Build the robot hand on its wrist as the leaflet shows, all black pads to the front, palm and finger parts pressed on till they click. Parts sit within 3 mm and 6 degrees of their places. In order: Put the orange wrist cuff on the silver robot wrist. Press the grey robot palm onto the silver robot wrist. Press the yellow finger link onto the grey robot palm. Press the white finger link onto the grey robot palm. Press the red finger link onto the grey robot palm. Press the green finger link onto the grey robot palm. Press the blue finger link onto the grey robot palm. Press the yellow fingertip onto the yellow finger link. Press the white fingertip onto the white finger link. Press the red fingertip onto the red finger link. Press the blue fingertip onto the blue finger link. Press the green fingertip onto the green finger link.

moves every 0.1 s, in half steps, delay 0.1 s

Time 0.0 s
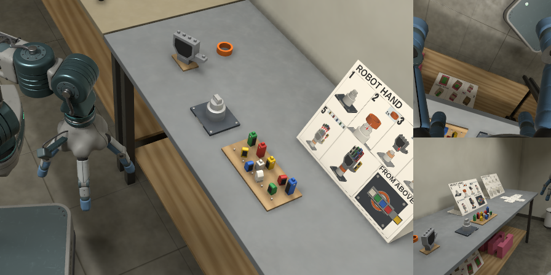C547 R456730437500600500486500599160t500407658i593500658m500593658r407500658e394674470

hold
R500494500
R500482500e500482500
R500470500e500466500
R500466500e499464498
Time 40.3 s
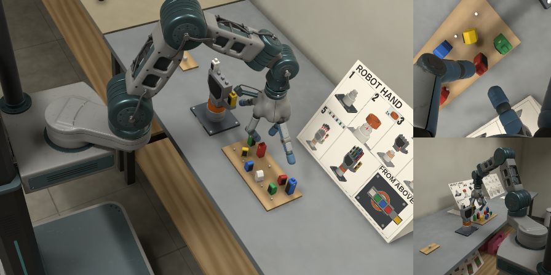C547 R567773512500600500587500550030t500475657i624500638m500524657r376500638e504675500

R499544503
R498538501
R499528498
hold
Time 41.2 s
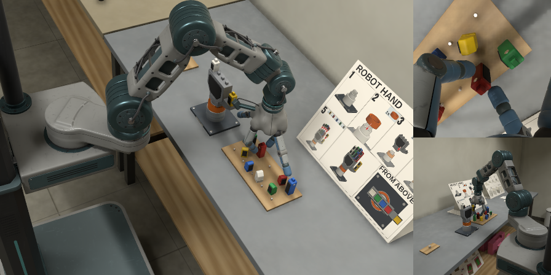C547 R567785512500600500587500550030t500475657i624500638m500524657r376500638e509678501

R501502497t500507497i499500501m500489495r501500501
Rt500503500i500500499m500497500r500500499
Rt500501499m500498499
R500498500t500514494i497500502m500481491r503500502
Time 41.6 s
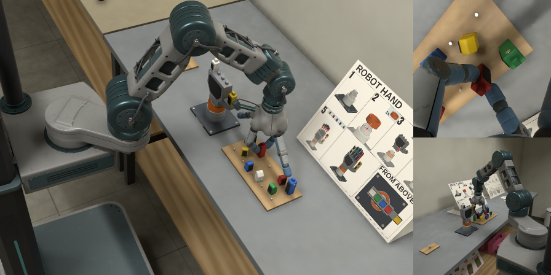C547 R567785512500600500587500550017t500481656i623500639m500517656r377500639e509678501

R500494500t500525485i496500504m500465476r504500504
R500472500t500529481i495500504m500459467r505500505
R498446501i493500505r507500505
R496412502t500526482i493500505r507500505
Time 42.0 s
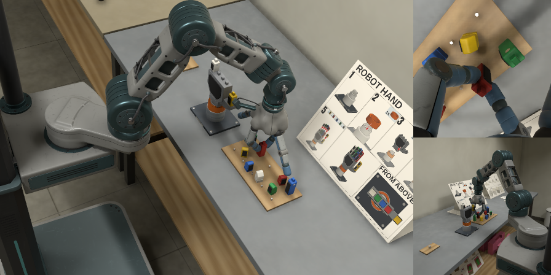C547 R567783512500600500587500550012t500485655i620500642m500516656r380500642e508678500

R496388502i493500505r507500505
R494374506500494500500i493500504r507500505
R491372509500484500500t500526483i493500504r507500505
R487384514499460498500i494500504r507500504
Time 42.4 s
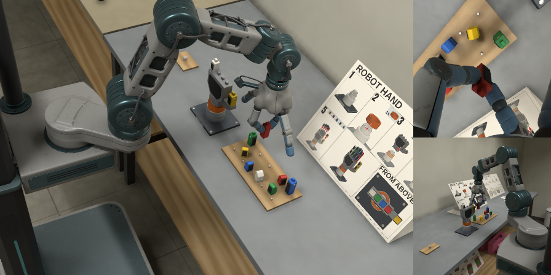C547 R566757512501600500585499553012t500485655i610500648m500516656r389500648e496672499

R482398517501436497500r507500504
R472410524502424495500i497500502r508500504
R462420531501422493500i495500503
R452444546499422494500i495500503r506500503
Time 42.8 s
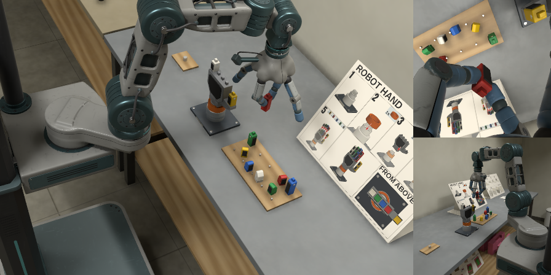C547 R561736516504600502553496585012t500485655i605500651m500516656r398500653e487669498

R446470561498422496500
R446502568499424503500i495500503
R446524570498424508500
R444536569498426508500
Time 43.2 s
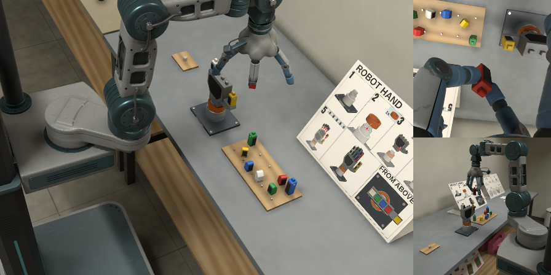C547 R550732529504600504499496600012t500485655i600500655m500516656r402500655e481668499

R444536564498430505500
R453534548500444504500
R469532530500462504500
R488520516501482502500
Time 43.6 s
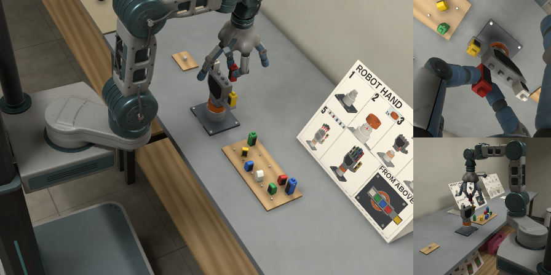C547 R540738540499600503458497591012t500485655i598500656m500516656r402500655e480668500

R497506506500494500500
hold
Rm500459466
hold
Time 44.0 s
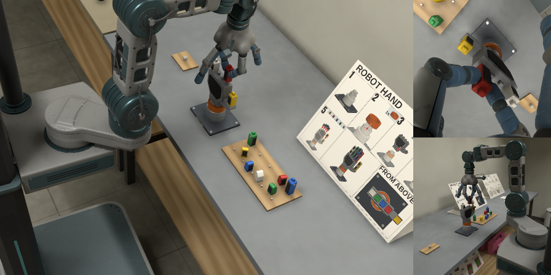C547 R538741542498600502450497587012t500485655i598500656m500516656r402500655e480668500

R500502500
R498506501
R499508503500502500500
R499508503
R496510502
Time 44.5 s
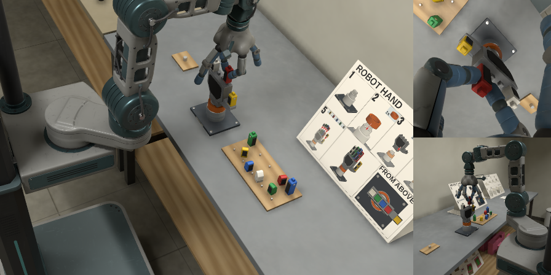C547 R538742542498600502451497587012t500485655i598500656m500516656r402500655e480668500

R496514500502500499500
R497516499
R499516498
R500514500t500525484
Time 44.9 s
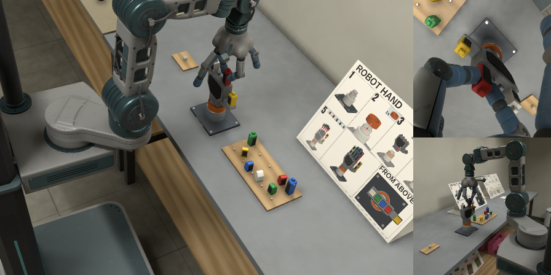C547 R537745542499600503451497587012t500485655i598500656m500516656r402500655e479668500

R498512501500500500500
hold
hold
R498508501t500513493m500477486
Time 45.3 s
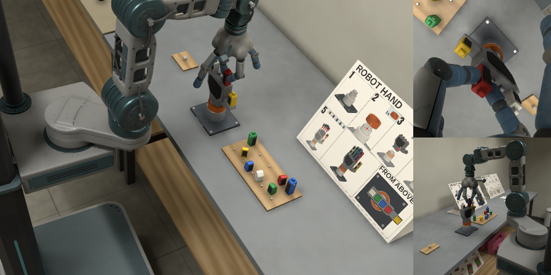C547 R537745542500600504451497587012t500485655i598500656m500516656r402500655e479668500

R497504499t500501500m500501500
R499502498t500498500m500502500
R499496498t500496500m500504500
R500472500e501500493
R503444496
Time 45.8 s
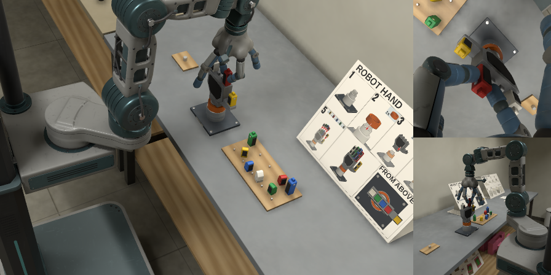C547 R537745542499600503451497587018t500482655i598500656m500519656r402500655e479668500

R514426479503498494500t500498501i510500495m500503501r490500495
R530434463503498489500t500497501i515500491m500504501r482500490
R551488452500498496500t500496501i518500489r482500489
R567550448495498503500t500497501i514500490m500503501r486500490
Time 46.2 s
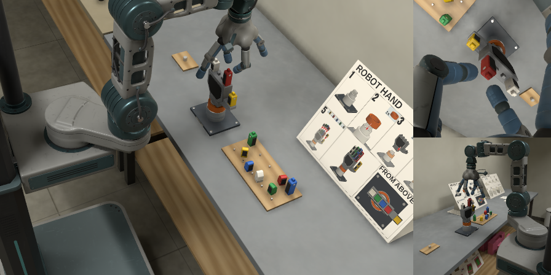C547 R540732538503600505450497587024t500479656i605500652m500522657r394500651e477668497

R571586451494498506500t500498501i512500491r490500492
R560594452494498506500i508500493r493500494
R550600457496496502500r495500496
R542606464
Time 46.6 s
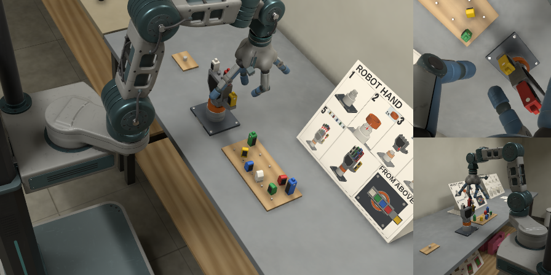C547 R555748527499600501448498585030t500476657i622500640m500524657r378500640e492671499

R529598473496498497500
R515584481i501500499
R507568492
R503552496
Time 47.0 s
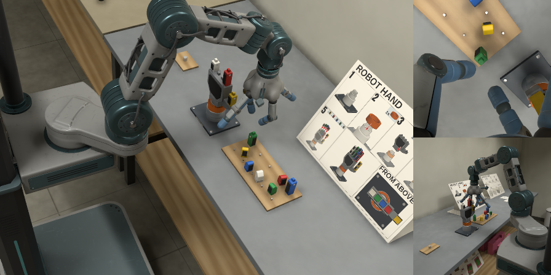C547 R560766522499600500447500585030t500475657i623500639m500525657r376500638e498674500

R500530500
hold
hold
hold
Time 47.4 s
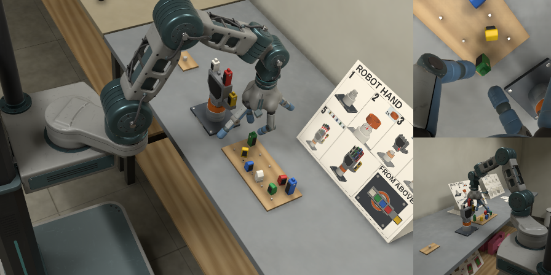C547 R561773522500600500447500585030t500475657i624500638m500525657r376500638e500675500

R499518503500504500500
R500538504500506500500
R500548504500506500500
R498544501
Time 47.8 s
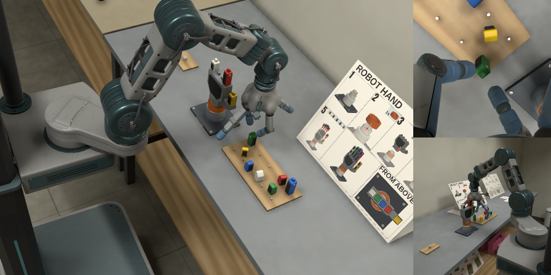C547 R561778522500600500449500586030t500475657i624500638m500525657r376500638e503676502

R497536499
R498528501
R500518500
hold
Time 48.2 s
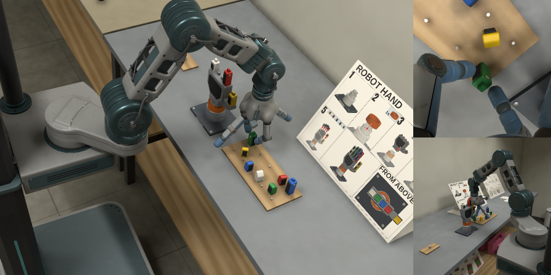C547 R561785522500600500450500587030t500475657i624500638m500525657r376500638e505678503

hold
hold
Rt500511500m500489500
Rt500507497i499500501m500489495r501500501
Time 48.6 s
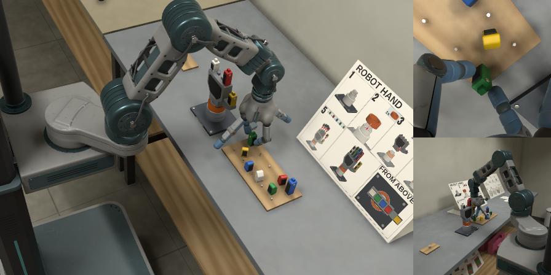C547 R561786522500600500450500587029t500476657i624500638m500524658r376500638e506678503

R498500501t500503500i500500499m500496500r500500499
Rt500506497i499500500m500491496r501500500
Rt500519491i496500503m500475486r504500503
R500494500t500528482i495500504m500461471r505500504
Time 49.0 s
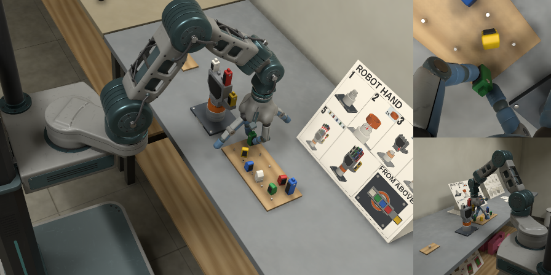C547 R560786523500600500450500587016t500482657i623500639m500518657r377500639e505678503

R502472499t500529480i494500505m500458466r506500505
R500446500t500528481i493500505r507500505
R499416503500510500500t500527482i493500505r507500505
R497394506501524502500i493500505r507500505
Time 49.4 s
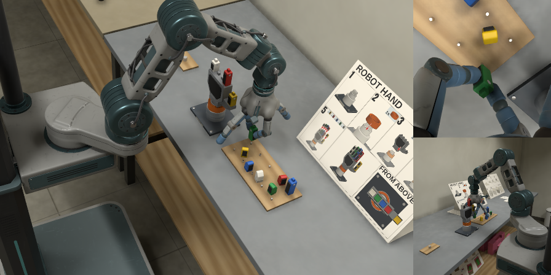C547 R560778522500600500451500587014t500484655i616500644m500517657r384500644e503676502

R489382513501546502500i494500504r506500504
R483382518501566502500i494500504r506500504e455480492
R476384522503576501500i494500504r506500504
R469388526504576498500
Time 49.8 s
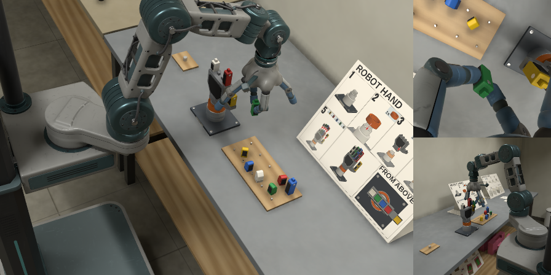C547 R558753525501600501486499599014t500484655i609500649m500517657r392500649e493671500

R459392538505576497500i495500503r505500503
R448400551506576494500i494500503r506500503
R440414562511576492500
R432434573512576493500i495500503r505500503
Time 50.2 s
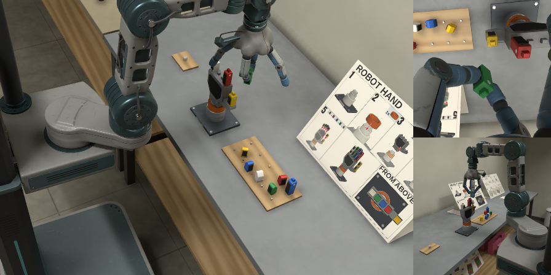C547 R549731534506600504540494591014t500484655i602500653m500517657r398500653e481668500

R429472579506576503500
R429512579500572513500
R450554559497554515500
R472576533497534511500
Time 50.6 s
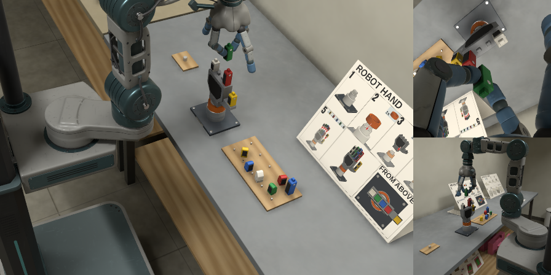C547 R534728549506600503581493558014t500484655i599500655m500517657r402500655e472667503

R489572513498516505500
R496552505
R498526501
hold
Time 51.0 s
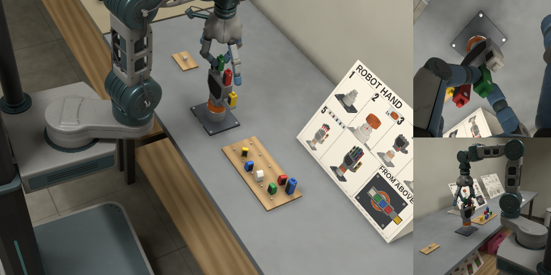C547 R531742552503600501587497549014t500484655i598500655m500517657r402500656e474667506

hold
R500500500
Rt500526483i499500501m500457465r501500500
R500502500
R501506502
R502508504
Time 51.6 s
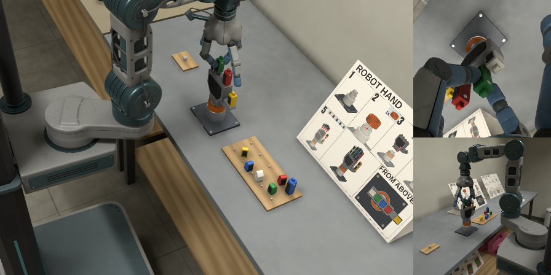C547 R532742552503600501587497549014t500484656i598500656m500517657r403500656e474667506

R501508502
R500510500502500499500
R500514500504500495500
R499518498
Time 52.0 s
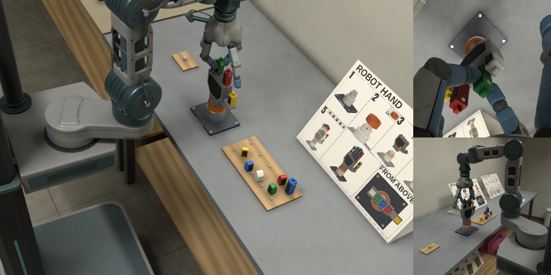C547 R532744553503600502587497549014t500484656i597500656m500517657r403500656e475667507

R497516499
R500514500
hold
hold
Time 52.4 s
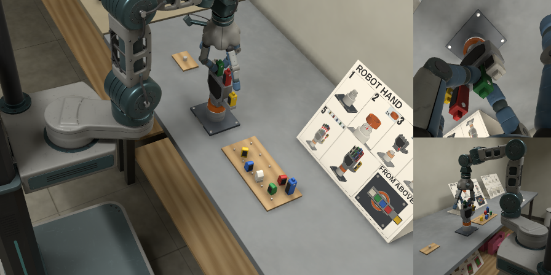C547 R532746552505600504587494549014t500484655i597500656m500517656r403500656e473667505

hold
R501510502t500514493m500476486
R501506502t500501500m500501500
R500504500t500498500m500502500
R500496500t500496500m500504500
R502466495t500496500
R508434485i502500499m500502500r498500499e497500486
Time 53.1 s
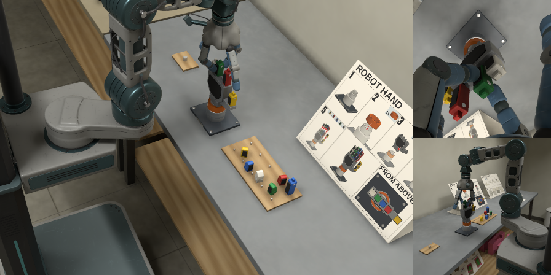C547 R532745552505600503587494549021t500481656i597500656m500521657r403500656e473668505

R529426457t500497500i511500494m500502500r489500494
R554442428t500497501i515500491m500503500r482500490
R573476404499500503500t500497501i515500491r484500491
R579508389497500504500t500498501i513500490r485500489
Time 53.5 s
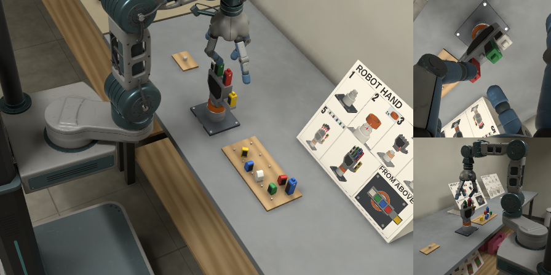C547 R539732542505600504587494549027t500477656i609500650m500524657r390500649e476668502

R580532387i511500491m500501501r490500492
R576544389498500501500r493500494
R574550388498498501500i506500495r496500496
R572552389
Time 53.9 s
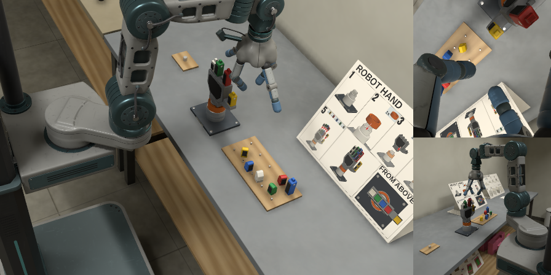C547 R554737521502600503587497550030t500476657i620500641m500525658r379500640e484668499

R572558393497500499500r498500499
R573564400497500499500
R572568402
R569570404498500501500
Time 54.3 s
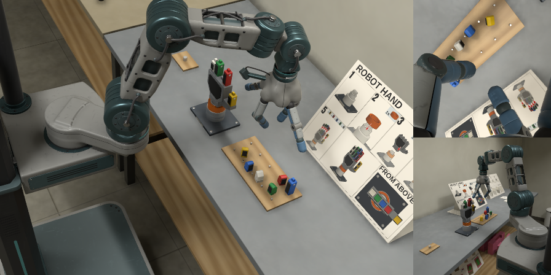C547 R571751497501600502586499551030t500476657i624500639m500525658r376500638e502675491

R561572415496500500500
R550572432
R535566459
R520556478499500498500
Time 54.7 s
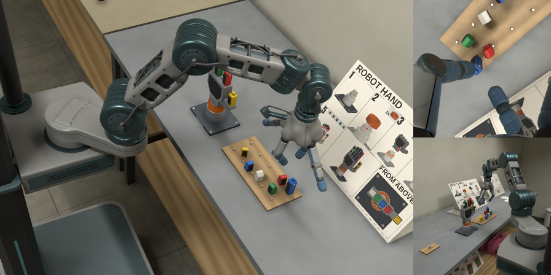C547 R582764482499600501586500551030t500476657i624500639m500525658r376500638e512682486

R508534494
hold
hold
hold
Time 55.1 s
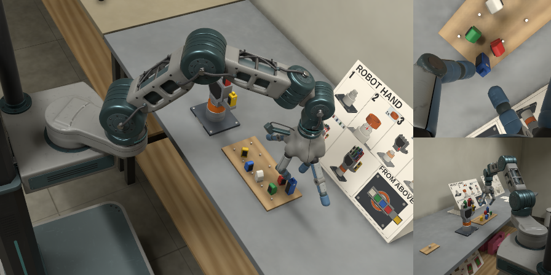C547 R585771479500600500586500551030t500476657i624500639m500525658r376500638e516685485

hold
R504518503500502500500
R506536503500504500500
R505544502
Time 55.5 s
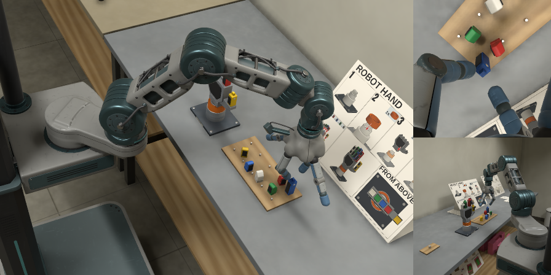C547 R585774479500600500586500550030t500476657i624500639m500525658r376500638e517686485

R504542498
R501534497
R504528498
R502516499
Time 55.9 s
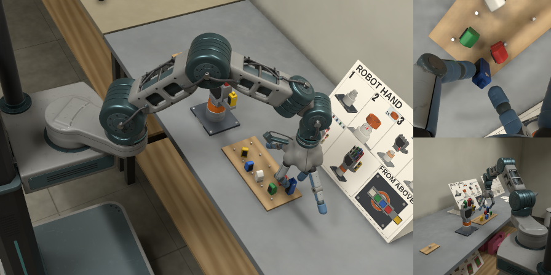C547 R586781479500600500587500550030t500476657i624500639m500525658r376500638e520688485

hold
hold
hold
hold
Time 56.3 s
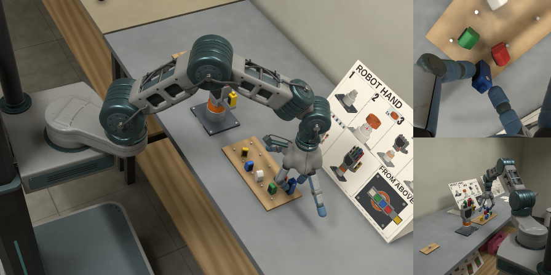C547 R586783479500600500587500550030t500476657i624500639m500525658r376500638e520689485

Rt500511501m500489500
R500502500t500506497i499500500m500488495r501500501
R500500500t500503500i501500499m500495500r500500499
R498498501t500506498i500500499m500492497r501500500
Rt500519491i496500504m500477487r504500503
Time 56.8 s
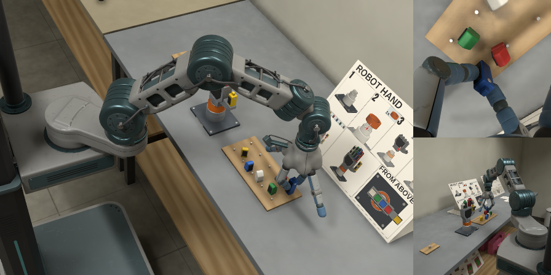C547 R586784479500600500587500550018t500480657i623500639m500518657r377500639e520689485

R498492501t500529482i493500506m500462472r505500504
R500470500t500530479m500457465r505500505
R500444500t500529480i493500505r507500505
R496412502t500528481i493500505r507500505e474476498
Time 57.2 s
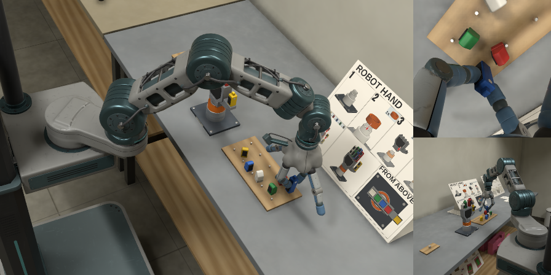C547 R586779479500600500587500550014t500485656i618500644m500517657r381500643e518687485

R489388506i493500505r507500505e466470500
R474374511500500500500i493500505r507500505
R462372523501500497500i493500505r507500505
R452378533500500496500i493500504r507500504
